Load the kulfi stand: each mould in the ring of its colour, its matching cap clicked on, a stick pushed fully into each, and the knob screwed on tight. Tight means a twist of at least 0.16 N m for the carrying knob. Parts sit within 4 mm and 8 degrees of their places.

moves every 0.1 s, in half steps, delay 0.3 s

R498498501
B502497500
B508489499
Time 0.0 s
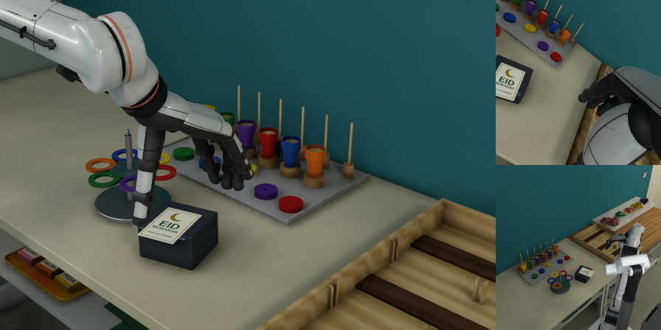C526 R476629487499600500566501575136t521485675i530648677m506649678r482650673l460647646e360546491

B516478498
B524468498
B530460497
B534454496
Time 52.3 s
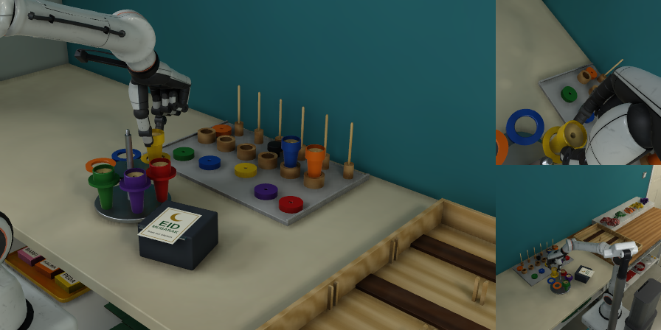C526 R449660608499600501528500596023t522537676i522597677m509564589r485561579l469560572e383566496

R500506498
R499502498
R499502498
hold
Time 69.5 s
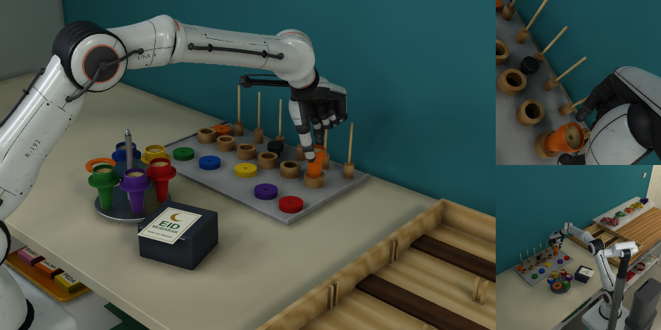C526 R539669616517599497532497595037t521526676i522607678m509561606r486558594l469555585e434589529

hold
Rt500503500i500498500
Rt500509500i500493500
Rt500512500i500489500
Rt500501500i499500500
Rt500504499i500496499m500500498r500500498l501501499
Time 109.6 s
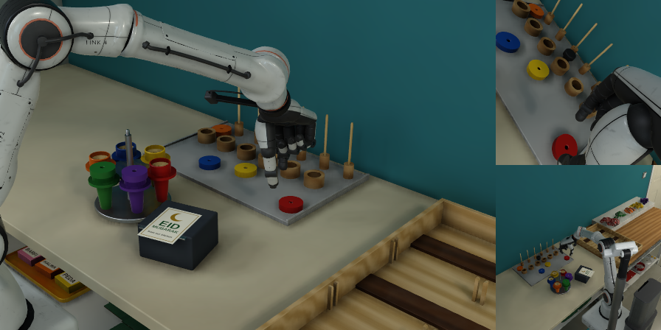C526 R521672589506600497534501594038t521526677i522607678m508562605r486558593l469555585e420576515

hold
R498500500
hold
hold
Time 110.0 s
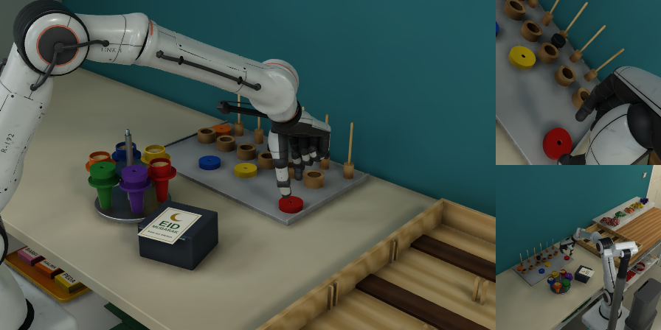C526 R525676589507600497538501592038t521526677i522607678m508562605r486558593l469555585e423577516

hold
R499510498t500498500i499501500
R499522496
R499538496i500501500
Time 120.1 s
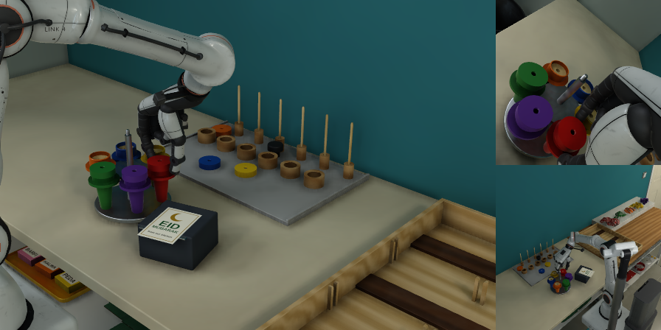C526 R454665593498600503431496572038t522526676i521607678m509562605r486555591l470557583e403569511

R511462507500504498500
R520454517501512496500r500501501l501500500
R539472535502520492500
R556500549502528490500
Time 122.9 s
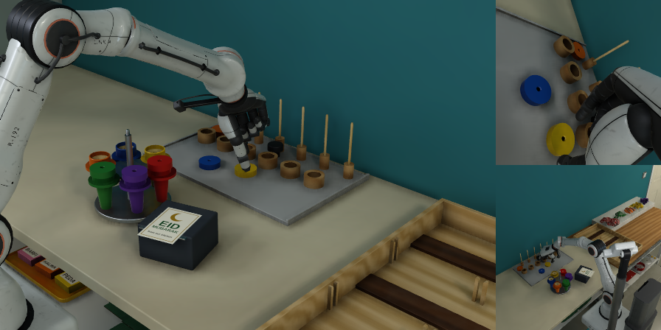C526 R499683631525597500498500600040t521524676i521608678m509562605r486557594l470556584e418580530

hold
R499500498
hold
Rt500503500i500498500
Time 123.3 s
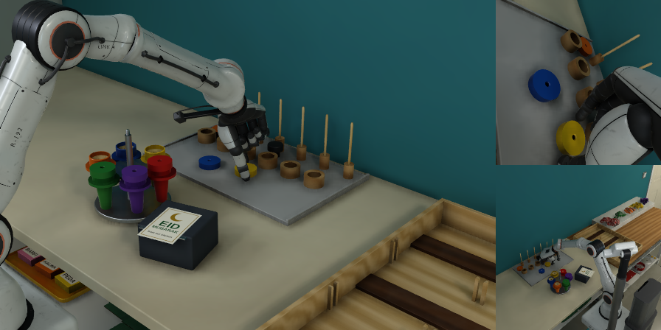C526 R498687631525597500498500600040t521524676i521608678m509562605r486557594l470556584e419581531

Rt500509500i500492500
Rt500502500i500499500
Rt501509499i501493499m500500499r500500498l500500499
Rt502518497i502484497m500500495r500500496l500500496
Rt503526495i503475495r500500496l501500496
Rm500500495r500500496l501501496
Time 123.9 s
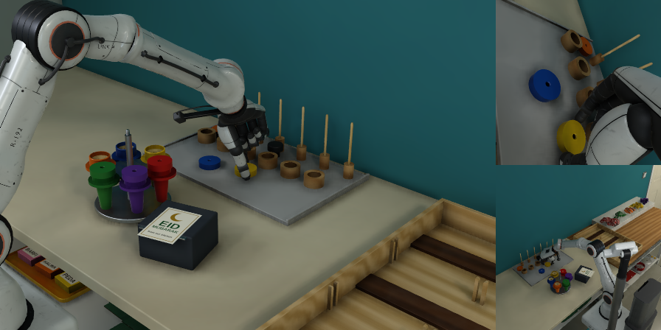C526 R498687631525597500498500600033t520529676i521604678m509562605r486557594l470556584e419581531

R500494500t502524495i502477495m500500496r500500496l501501496
R500486500m500500496r500501496
R500472500t502524494m500500496r500501496l500501497
R500464500i503477494m500500496r500501496l500501497
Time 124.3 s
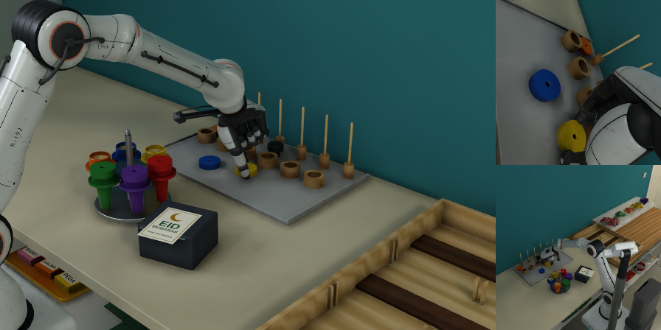C526 R498687631525597500498500600028t521532676i522600678m509562599r486557588l470557579e419581531

R500470500m500500496r500501496l500501497
R499480498m500500496r500501496l500501497
hold
Rm500501497r499502498l500501498
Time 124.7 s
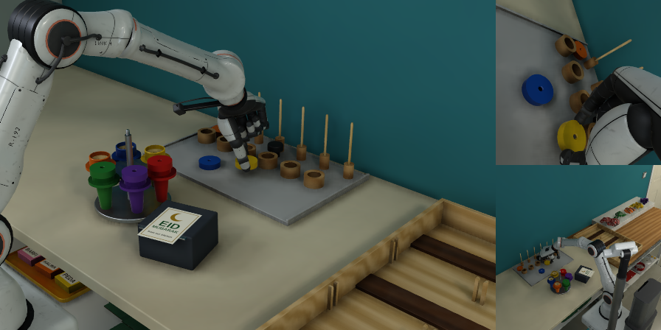C526 R499681631526597501498500600027t521533676i521601678m509562594r486558584l469558576e418580530

R500498498
hold
Rm500501499r500502499
hold
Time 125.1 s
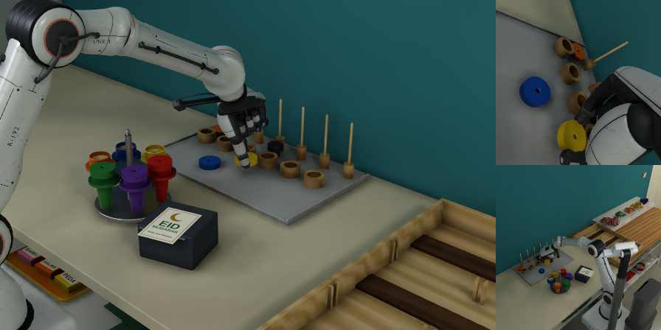C526 R498680631525597500498500600028t521533676i522601678m509563590r486559580l469559573e417579529

R499494498
R498484500
R490466498498504501500
R477450492492510506500
R464446487487516511500
R453456482484522515500
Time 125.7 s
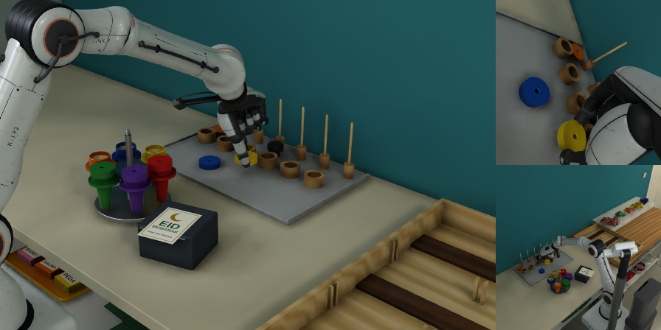C526 R498678631525597500498500600028t521533676i522601678m509564589r486561580l469559572e416578529

R444466478482526516500
R440470477480530514500
R440474475482532508500
R439476472484534504500
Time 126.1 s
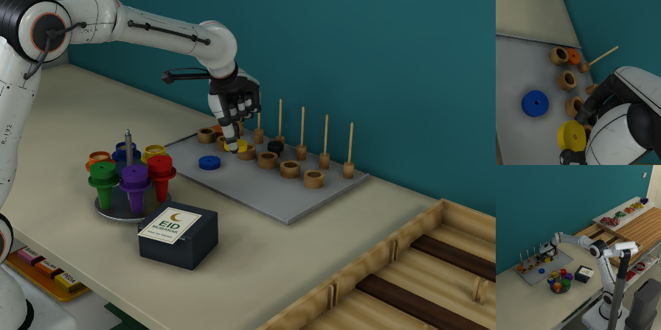C526 R491669628518598490509508599028t521533676i522601678m509564589r486561579l469559572e412576527

R439476472487534501500
R442476475489534495500
R446476476492536492500
R446476476496536491500
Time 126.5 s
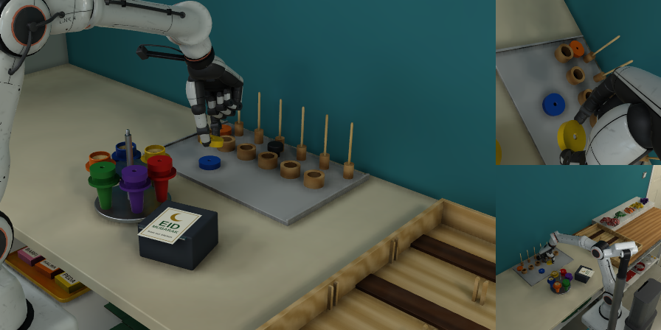C526 R476663621506597475535522591028t521533676i522601678m509564589r486561579l469559572e402572522

R448478477501534488500
R449478475504532484500
R449480475506530485500
R451482475508530484500
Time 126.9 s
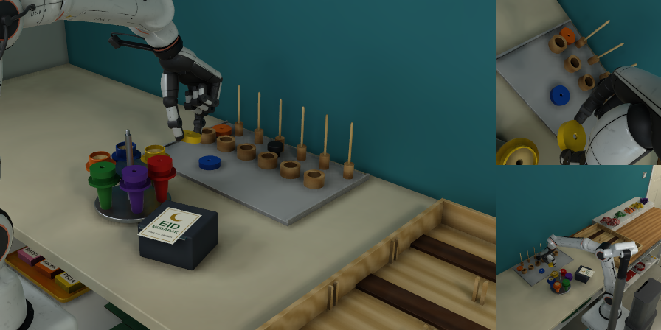C526 R466658616504596471557522579028t521533676i522601678m509564589r486561579l469559572e396569517

R456486479508528484500
R459490481505524487500
R468500486504518491500
R482512491501510494500
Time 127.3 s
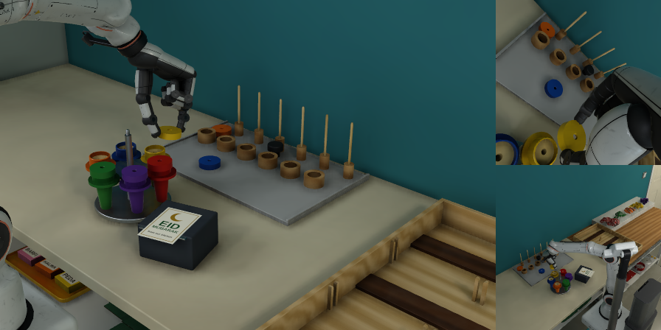C526 R454653610510597476578507562028t521533676i522601678m509564589r486561579l469559572e387567506

R493514494499504498500
R499508498
hold
hold
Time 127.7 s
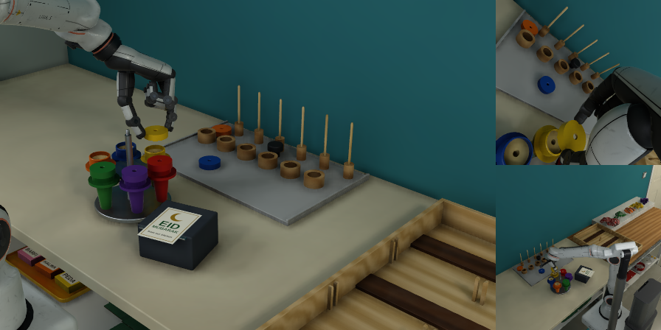C526 R449654608514597479585500553028t521533676i522601678m509564589r486561579l469559572e386566504

hold
R499508498
R496518499
R496530499
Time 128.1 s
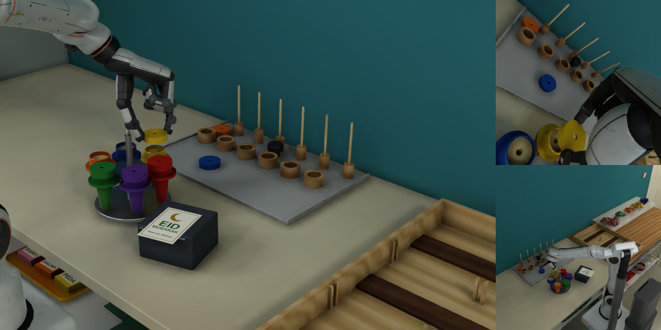C526 R449655608514597478585500553028t521533676i522601678m509564589r486561579l469559572e386566504

R498536501
R498534501
R499528498
R500520498
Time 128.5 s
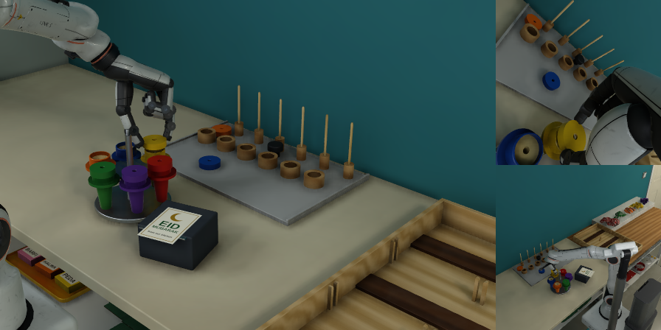C526 R448660608514597478585500553028t521533676i522601678m509564589r486561579l469559572e386566505

R499520498
R499518498
hold
R499508496
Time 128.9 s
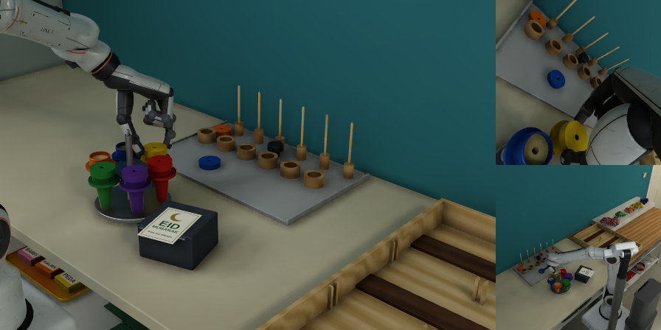C526 R448664609514597478585499553028t519533676i521600677m509564589r486561579l469559572e387567507

R499496496
R499488496
R497480495
R499482498
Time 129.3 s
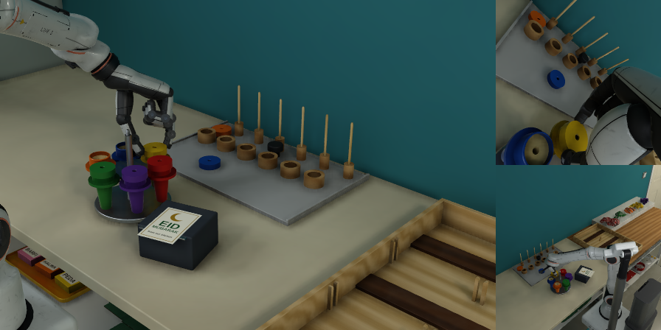C526 R448664609514597478585499553027t519534676i521600677m509564589r486561579l469559572e387567507

hold
hold
hold
hold
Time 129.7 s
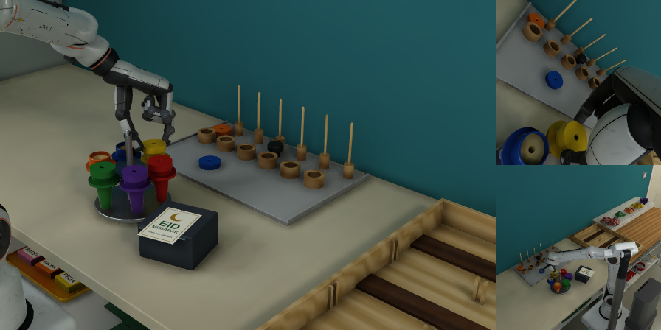C526 R448661608514597478585500553027t520533676i522600677m509564589r486561579l469559572e386567506

R500502498502500500500
R500506498504500501500
R502508499506500501500
R502508499506500501500
hold
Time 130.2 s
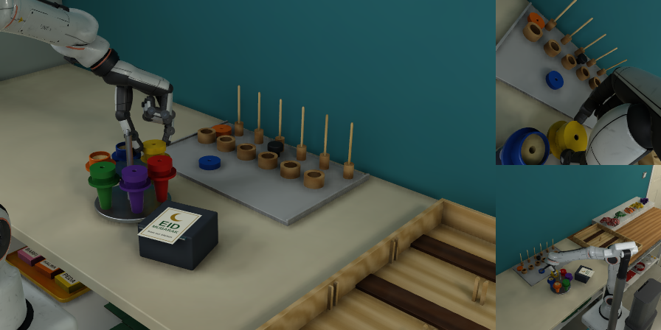C526 R448662609513597479585500553027t520533676i522600677m509564589r486561579l469559572e386567506

hold
hold
Rt501512498i501489498
Rt499500500i500499500
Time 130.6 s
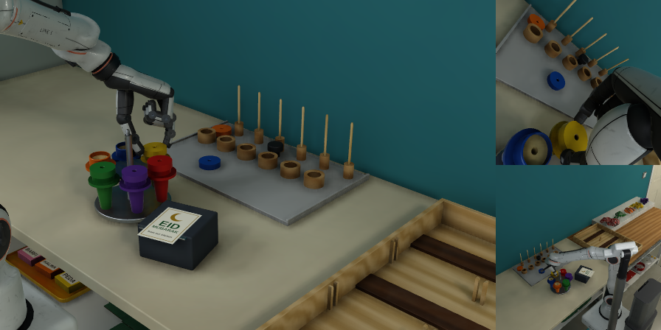C526 R448663609513597481585499553027t520533676i522600677m509564589r486561579l469559572e386566505

Rt500499500i500501500
Rt500499500i500501500
Rt500499500i500502500
Rt500498500i500502500
Rt500496500i500503500
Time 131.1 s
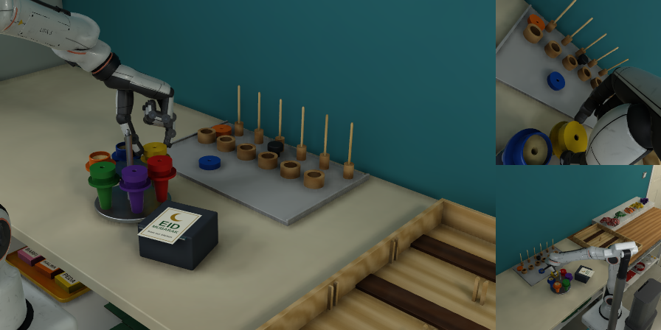C526 R448663609513597481585499553031t520531676i522602678m509564589r486561579l469559572e386566505

Ri500502500m500500501r500500501l500500501
Rt501497500m500499507r500500504l500499502
Ri500501500m500499508r500499506l501497507
Rm500500508r500497510l501498504
Rt501499500i500501500m500500508l501498507
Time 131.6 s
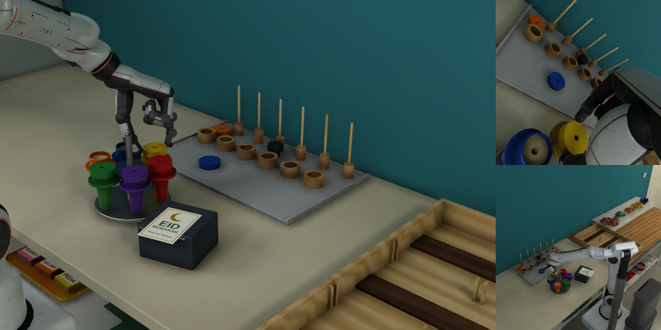C526 R448663609513597482585499553035t520528676i522605678m509564589r486561580l469559572e386566505

Ri500501500m500499508r499500504l501499506
Rm500499506r500500503l501499506
Rl500500503
Rm500500502r500499502
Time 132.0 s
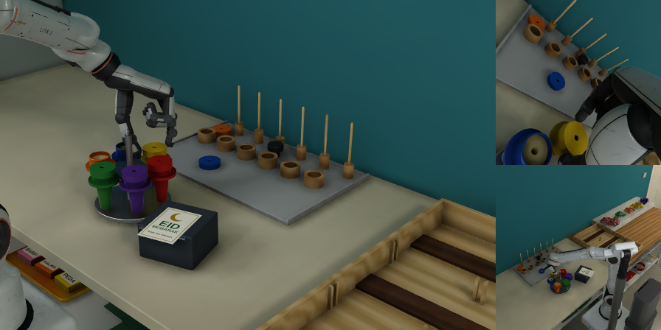C526 R448663609513597482585499553037t521527676i521606678m509563599r486558589l469557578e386566505

Rr500499502l500500501
hold
R502500499
hold
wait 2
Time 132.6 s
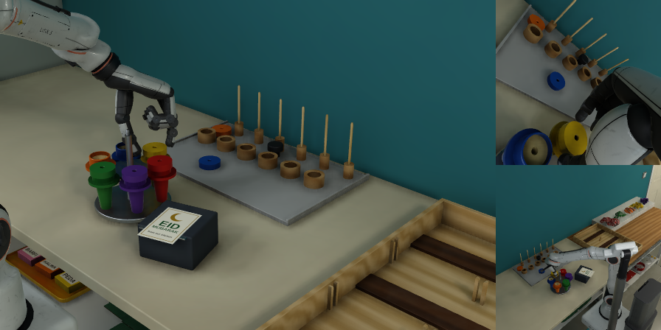C526 R448663609513597481585499553037t521526676i521607678m509562606r486557594l469556585e386566505

R499486498
R500472500
R507456506497492503500
R515450514494484509500
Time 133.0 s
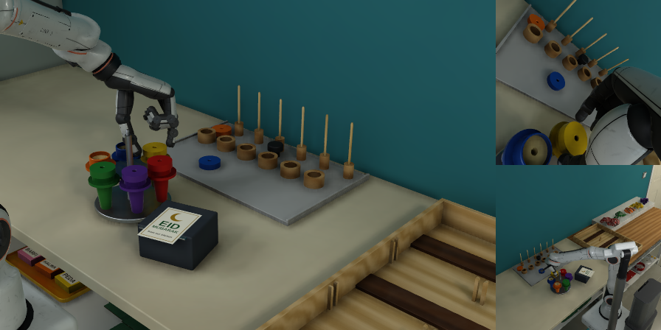C526 R448663609513597481585499553037t521526676i521607678m509562606r486557594l469556585e386566505

R525464523492478515500
R532488529490472516500
R536502530489468518500
R536506530492466516500
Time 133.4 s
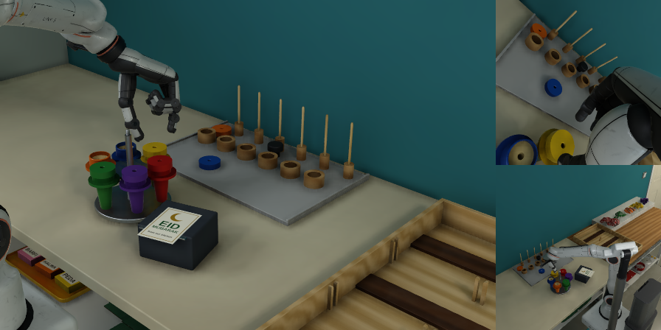C526 R451654612509597479579506562037t521526676i521607678m509562606r486557594l469556585e387567506

R535510532497466514500
R535512534501466513500
R535510534506466510500
R535510534509464506500
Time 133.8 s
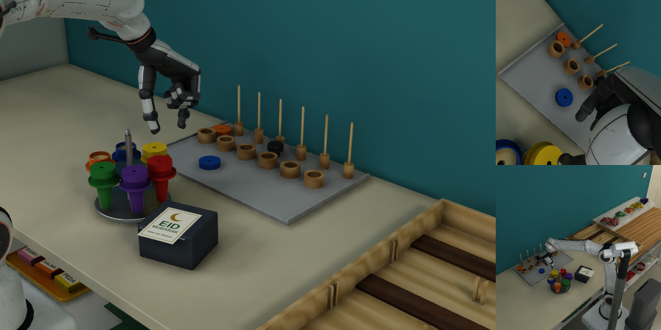C526 R458656620504596473559520578037t521526676i521607678m509562606r486557594l469556585e393569516

R533512533511464505500
R535514534514466501500
R537514532517468496500
R538516530520468493500
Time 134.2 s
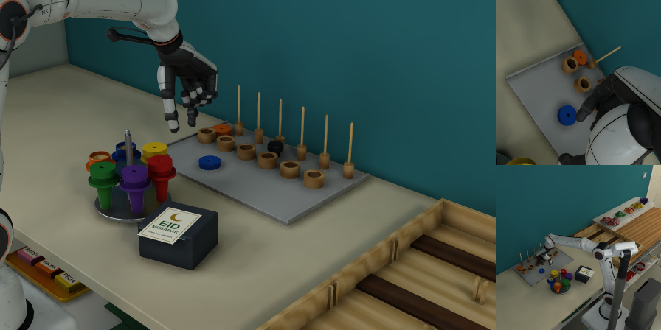C526 R465658627505597476537521591037t521526676i521607678m509562606r486557594l469556585e399571522

R536524528521470491500
R533536525518474492500
R522554518516482494500
R511564507509492496500
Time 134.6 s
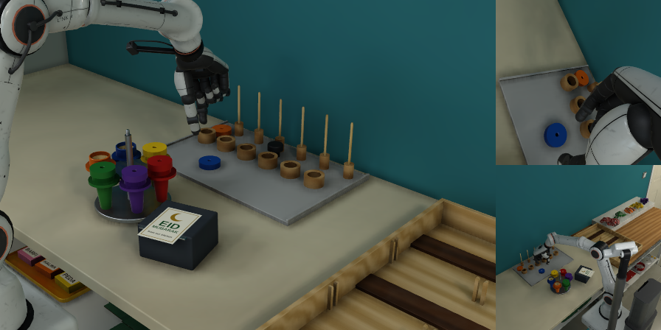C526 R473662636512599489513509599037t521526676i521607678m509562606r486557594l469556585e405573526

R500552500
R499534498
R499514498502500499500
hold
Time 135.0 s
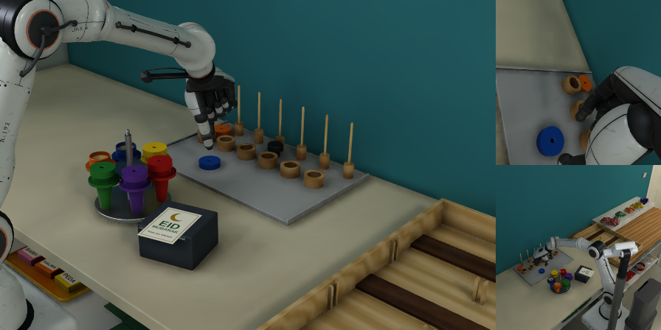C526 R478673640517599499501501600037t521526676i521607678m509562606r486557594l469556585e409576529

R499498498502500500500
hold
hold
R499508498t500498500i500502500
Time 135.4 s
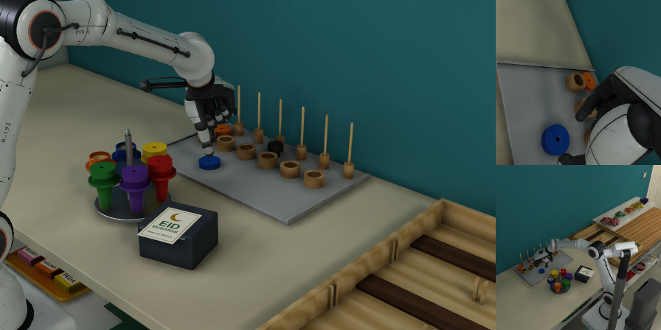C526 R477676640517599500501500600037t521526676i521607678m509562606r486557594l469556585e410576530

R498520500
R497536497
R497546495
R499542496
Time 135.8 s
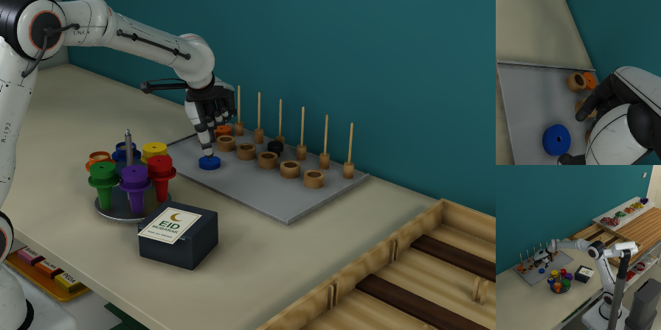C526 R477678640517599500501500600038t521525676i521608678m509562606r486557594l469556585e410577530

R500528498
R500510498
hold
Rt500500501
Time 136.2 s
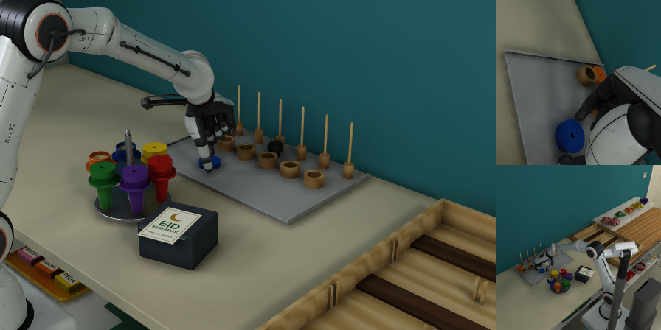C526 R477687640517599500501500600040t521524676i521609678m509562606r486557594l469556585e412578533

hold
Rt500503500i500498500
Rt500508500i500492500
Rt500511500i500489500
Rt501511499i501493499m500500498r500500498l501500498
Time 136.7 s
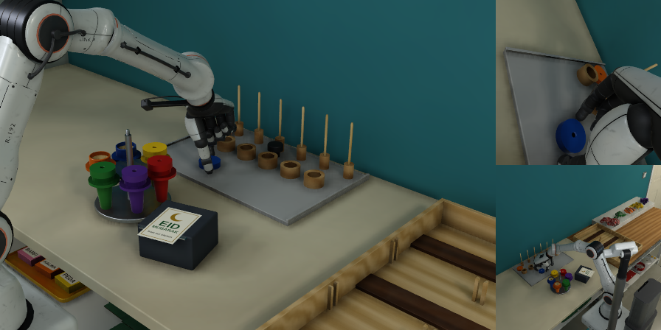C526 R477687640517599499501500600039t521525677i521609678m509562606r486557594l469556585e412579533

Rt502520496i502484497m500499495r500500496l501500496
Rt503527493i503478494r500500496
Rm500500495r500500496l501501496
R500496500t502524495i502477495m500500495r500500496l501501496
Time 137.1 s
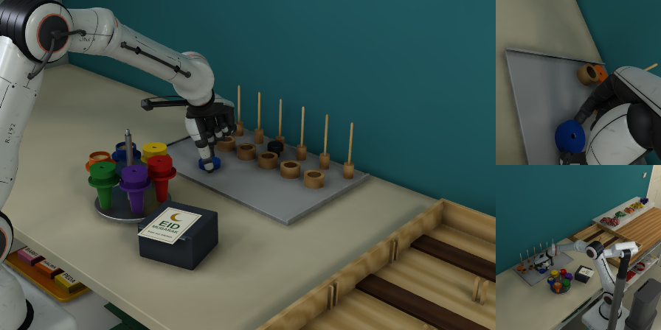C526 R477687640517599499501501600029t520531677i522601678m509562605r486557593l470556584e412579533

R500488500t502523495r500500496
R498474500m500500496r500501496l500501497
R498464500i503476494m500500496r500501496l500501497
R496468499
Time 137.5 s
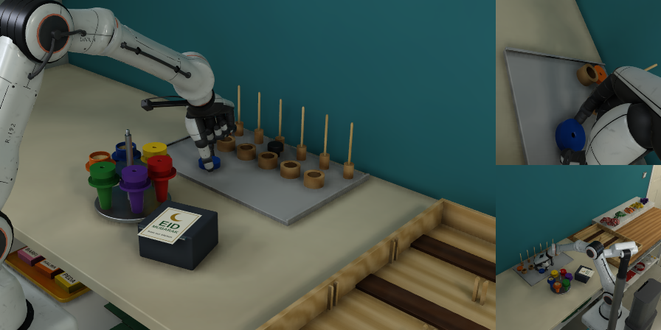C526 R477686640517599500501500600026t521534676i521601678m509561597r486557587l470557578e412578533

R498480500m500500496r499501496l500501497
R499490498
R499496498m500501497r499501497l500501498
hold
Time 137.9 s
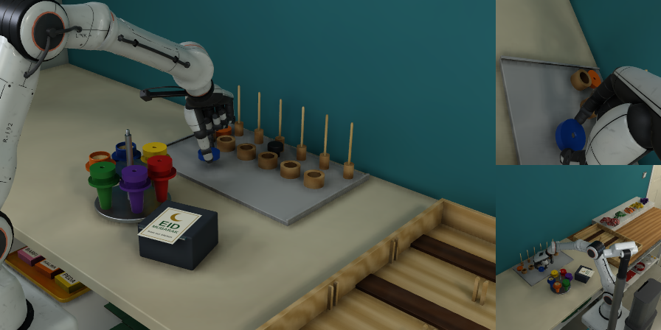C526 R477680641517599500501500600026t521534676i521601678m509562593r486558583l470558575e411577531

Rm500502498r500502499l500501499
hold
R498488500
R496474499
R491450496
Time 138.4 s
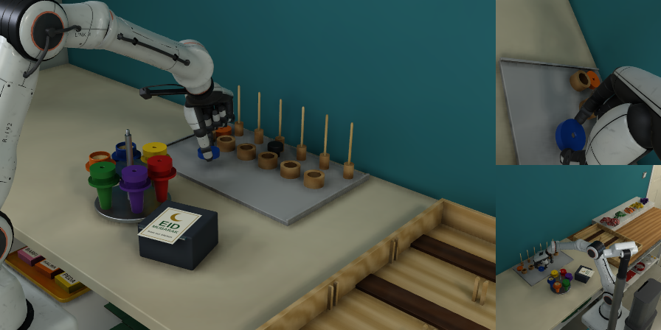C526 R477680641517599500501500600027t521534676i521601678m509564589r486560580l469560573e410577531

R481432487
R456424470
R433434454498502500500
R421448447
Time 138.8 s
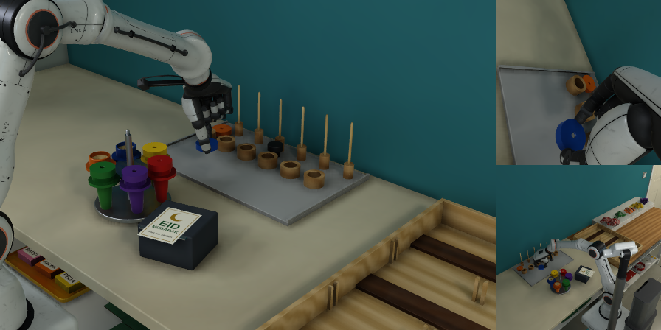C526 R475671640517599500501500600027t521534676i521601678m509564589r486560580l469560573e407575527

R417462446498502501500
R415464444498502501500
R413460443498502501500
R414460441498504501500
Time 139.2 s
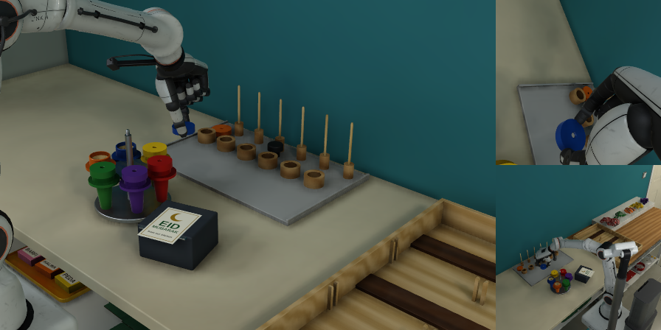C526 R461660631518598500502499600027t521534676i521601678m509564589r486560580l469560573e397569516

R418466442t501522495r500501499
R428486451497502503500
R441508463
R466522479
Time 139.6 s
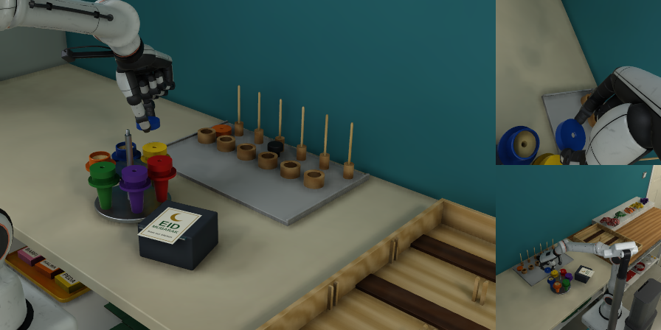C526 R442652619518598500505499600027t521534676i521601678m509564589r486560580l469560573e384566498

R488524491
R499516498
hold
hold
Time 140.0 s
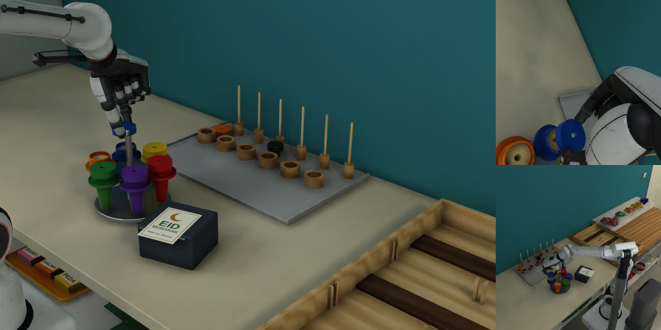C526 R432654612518598499506500600027t521534676i521600678m509564589r486561579l469560572e379567487

R500500498
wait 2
R502508499502500500500
R502520500
R502532500501500502500t500522495i504476494
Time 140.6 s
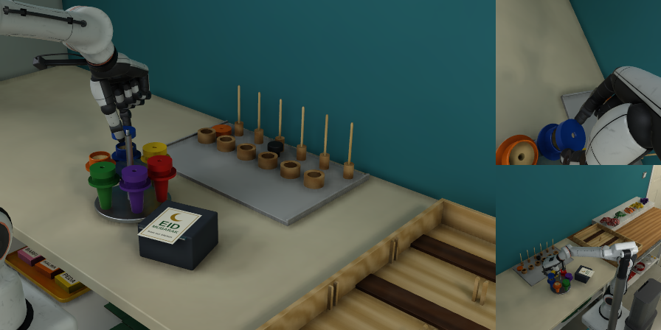C526 R432655612517599499506500600027t521534676i521600678m509564589r486561579l469560572e379567488

R502536500
R502534500502500500500
R502528499
R502520499
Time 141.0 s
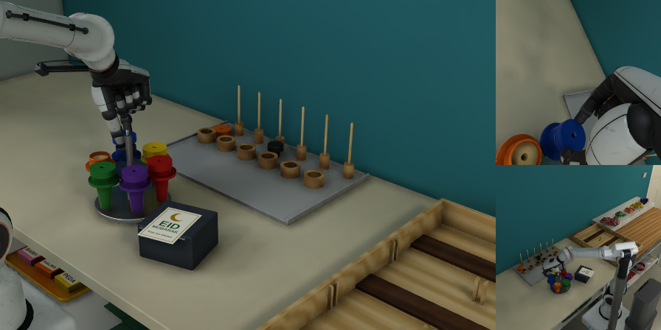C526 R432659612516599499505500600027t521534676i521600678m509564589r486561579l469560572e380567489

R502524499
Rt504525494i502478494
hold
R500512498
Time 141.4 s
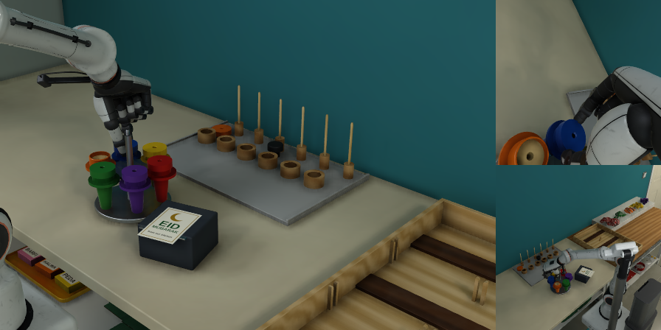C526 R432664613516599501505498600027t519533676i522600678m509564589r486561579l469560572e381566491

R500502498
R500492498
R501486496
R500484498
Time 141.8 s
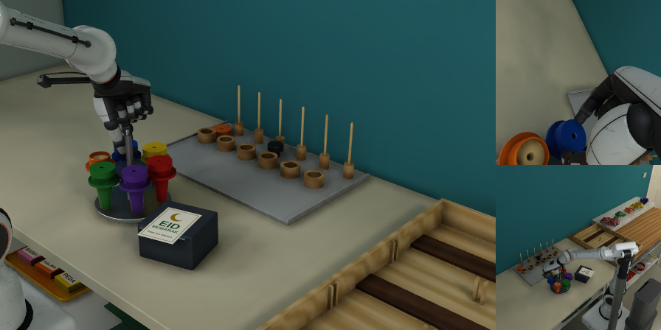C526 R432664613516599500505499600027t519533676i522599677m509564589r486561579l469560572e381566491

hold
hold
hold
R500504498
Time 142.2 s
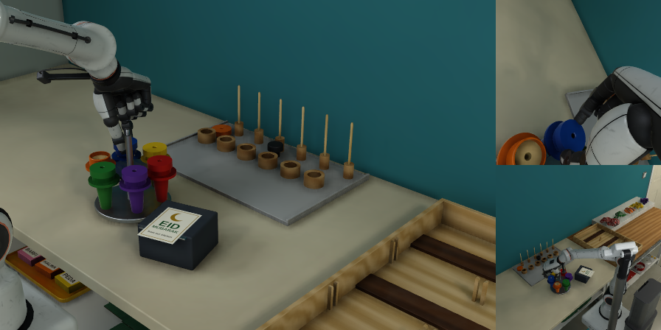C526 R432662613516599500506499600027t520533676i522599677m509564589r486561579l469560572e380567490

R500508498
R500508498
R500506500
R500504500
